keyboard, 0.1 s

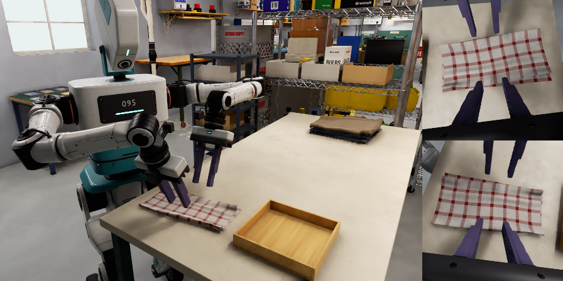R -97 437 727, 22 91 36, 86 -1 -50, 40. L -32 439 841, -21 91 -37, -87 0 50, 40. Base. Camera 499, -1 34 94, 100 2 0

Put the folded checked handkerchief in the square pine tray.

R> a6 s1 e1 L> a5 s2 e1 B 2 0 0.9
